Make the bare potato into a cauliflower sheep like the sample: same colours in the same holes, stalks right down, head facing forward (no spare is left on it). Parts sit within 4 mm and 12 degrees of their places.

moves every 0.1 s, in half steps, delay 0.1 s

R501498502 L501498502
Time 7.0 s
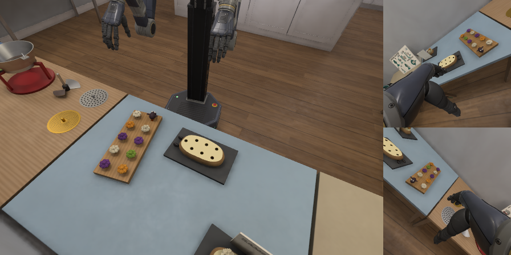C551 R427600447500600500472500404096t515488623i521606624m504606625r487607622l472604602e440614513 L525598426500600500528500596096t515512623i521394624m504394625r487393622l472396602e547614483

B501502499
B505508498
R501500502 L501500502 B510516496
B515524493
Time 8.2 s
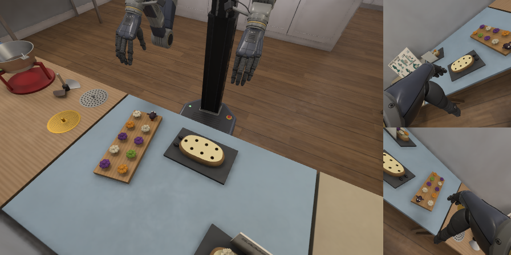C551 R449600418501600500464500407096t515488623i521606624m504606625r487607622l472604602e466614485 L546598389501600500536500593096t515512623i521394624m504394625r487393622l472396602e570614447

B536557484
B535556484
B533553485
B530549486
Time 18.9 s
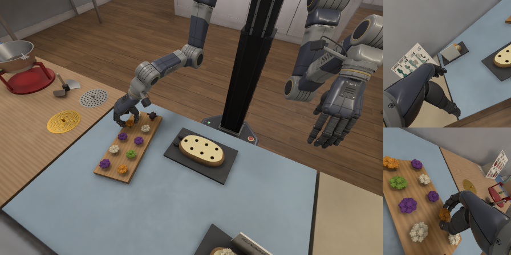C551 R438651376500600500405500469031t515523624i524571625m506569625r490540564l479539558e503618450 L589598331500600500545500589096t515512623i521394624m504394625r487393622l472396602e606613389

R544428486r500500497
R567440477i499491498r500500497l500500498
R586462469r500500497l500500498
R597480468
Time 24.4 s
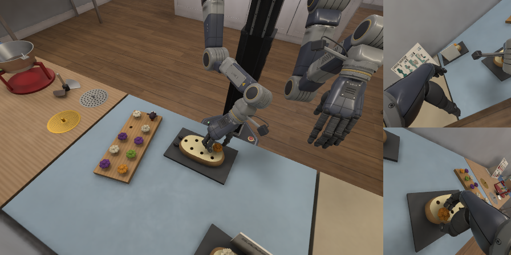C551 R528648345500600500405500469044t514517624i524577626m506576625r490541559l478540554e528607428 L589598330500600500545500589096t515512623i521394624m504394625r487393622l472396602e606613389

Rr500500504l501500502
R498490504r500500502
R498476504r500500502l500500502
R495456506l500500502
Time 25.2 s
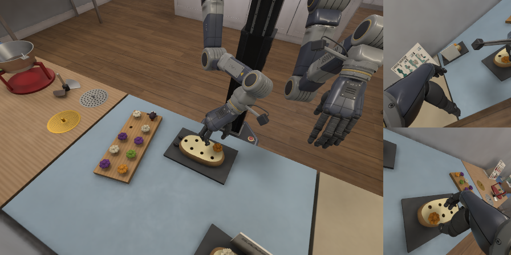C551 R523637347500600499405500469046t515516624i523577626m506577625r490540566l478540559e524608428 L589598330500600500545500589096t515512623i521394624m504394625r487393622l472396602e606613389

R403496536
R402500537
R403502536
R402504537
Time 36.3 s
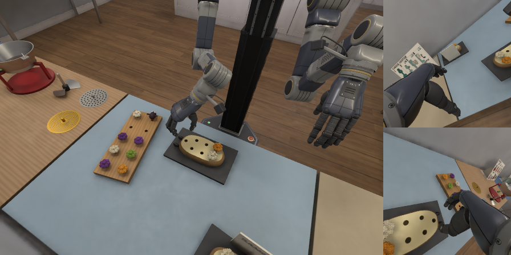C551 R494636356501600499405501469046t515516625i524577625m506577625r490540566l478539559e514614437 L589598331500600500545500589096t515512623i521394624m504394625r487393622l472396602e606613389

R416502561
R413502561
R413502561
R416502561
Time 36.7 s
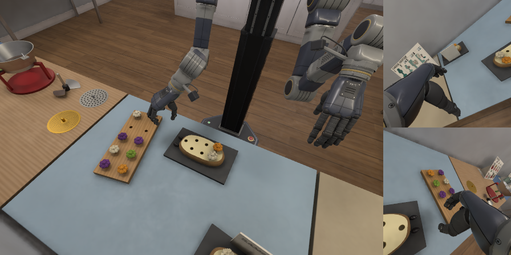C551 R475637369501600500405501469046t515516625i524577625m506577625r490540566l478539559e511619448 L589598331500600500545500589096t515512623i521394624m504394625r487393622l472396602e606613389

R416502561
R419506559
R423512557
R432516550
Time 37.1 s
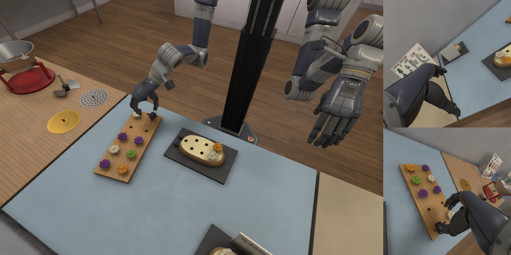C551 R456638382501600500405501469046t515516625i524577625m506577625r490540566l478539559e509621455 L589598331500600500545500589096t515512623i521394624m504394625r487393622l472396602e606613389

R445520541
R462524529
R477526519
R490522510
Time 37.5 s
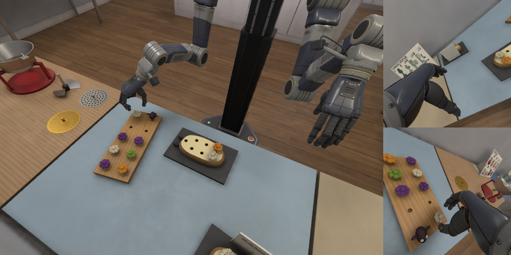C551 R444642391501600500405501469046t515516625i524577625m506577625r490540566l478539559e509622459 L589598331500600500545500589096t515512623i521394624m504394625r487393622l472396602e606613389

R497512502
R500504500
hold
R501500502
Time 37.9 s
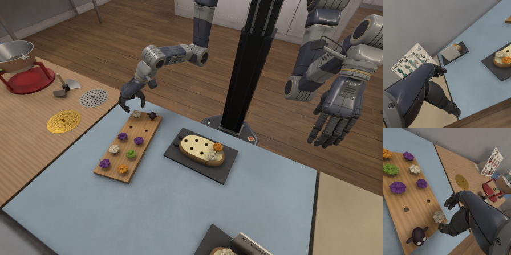C551 R442646392501600500405500469046t515516625i524577625m506577625r490540566l478539559e510622460 L589598331500600500545500589096t515512623i521394624m504394625r487393622l472396602e606613389

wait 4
R503500500
hold
hold
R501498502
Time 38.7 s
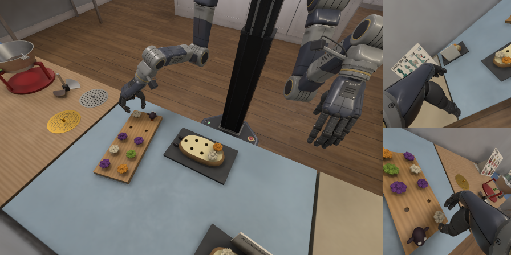C551 R442646391500600500405500469046t515516625i524577625m506577625r490540566l478539559e510622460 L589598331500600500545500589096t515512623i521394624m504394625r487393622l472396602e606613389

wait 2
R501504502
R501512502
R501524502
R501532502
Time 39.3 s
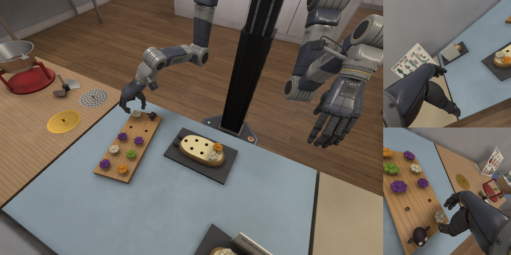C551 R442648391500600500405500469046t515516625i524577625m506577625r490540566l478539559e510622461 L589598331500600500545500589096t515512623i521394624m504394625r487393622l472396602e606613389

R501530502
R501524502
R500516500
R500508500
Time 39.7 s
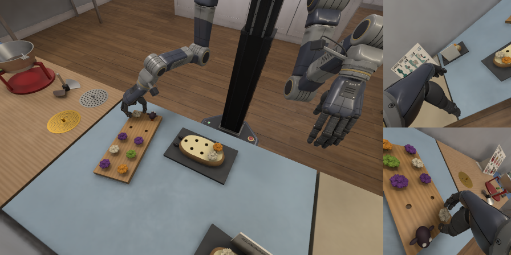C551 R442654391501600500405500469046t515516625i524577625m506577625r490540566l478539559e511623462 L589598331500600500545500589096t515512623i521394624m504394625r487393622l472396602e606613389

R500502503
R500500503
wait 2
Rt500505500i500496500m500496500
Rt500506500i500495500m500495500
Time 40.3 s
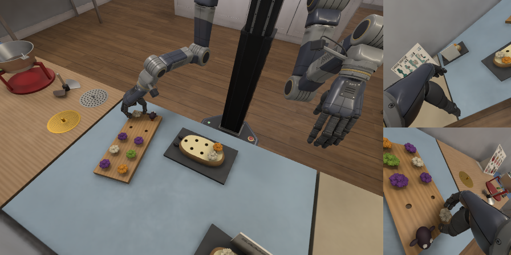C551 R442655391500600500405500469046t515516625i524577625m506577625r490540566l478539559e511623462 L589598331500600500545500589096t515512623i521394624m504394625r487393622l472396602e606613389

Rt500506500i500495500m500495500
Rt500505500i500495500m500495500
Rt500505500i500495500m500495500
Rt500502499i500499500m500499500
Rt501507498i500498499m500498499l500500499
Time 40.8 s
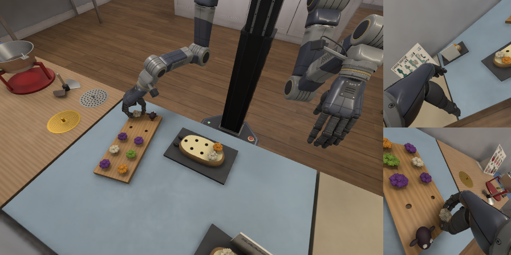C551 R442655391500600500405500469034t515522625i524571626m506570626r490540566l478539559e511623462 L589598331500600500545500589096t515512623i521394624m504394625r487393622l472396602e606613389

Rt501513497i499496499m500496498r500500497l501500497
R501498502t501516497i499493499m500494498
R501488502t501514497r500500497l501501497
R502474503t501514497i499492498m500493498r500500497l501501497
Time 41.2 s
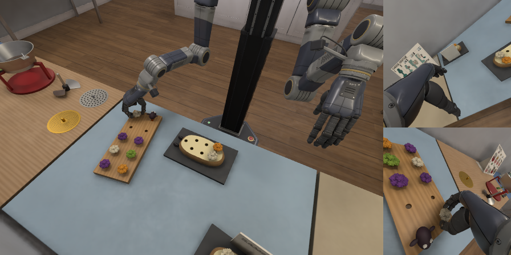C551 R442655391500600500405500469031t515524624i524571626m506570625r490540563l479539557e511623462 L589598331500600500545500589096t515512623i521394624m504394625r487393622l472396602e606613389

R504452502
R509432496i499492498r500500497l500500498
R532426483
R559434469r500501497l500500498
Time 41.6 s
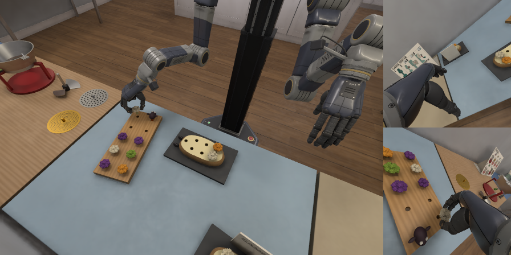C551 R443645391500600499405500469031t515524624i524571625m506570625r490540560l479540554e510622460 L589598331500600500545500589096t515512623i521394624m504394625r487393622l472396602e606613389

R579454459
R592476453
R595490451r500501499l500501499
R594496449
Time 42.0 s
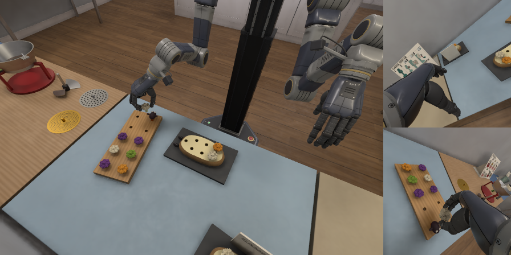C551 R459635382500600499405500469031t515524624i524571625m506570625r490541557l479540552e510621455 L589598331500600500545500589096t515512623i521394624m504394625r487393622l472396602e606613389

R592496450
R593496455r499501499l500501499
R593496455
R593498455
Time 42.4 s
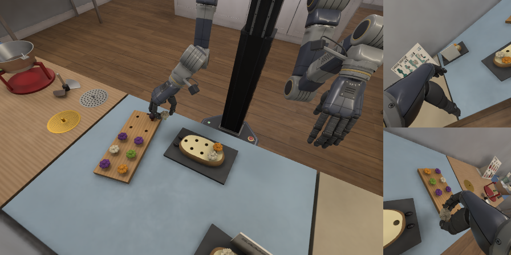C551 R480634371500600500405500470031t515524624i524571625m506570625r490542557l478541551e512619449 L589598331501600500545500589096t515512623i521394624m504394625r487393622l472396602e606613389

R593500455
R594500453
R592500453
R587502454
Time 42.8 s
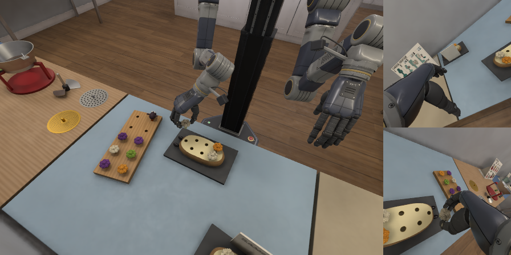C551 R501634360500600500405500470031t515524624i524571625m506570625r490542556l478542551e516616440 L589598331500600500545500589096t515512623i521394624m504394625r487393622l472396602e606613389

R573510461
R555522471
R533528484
R514528495
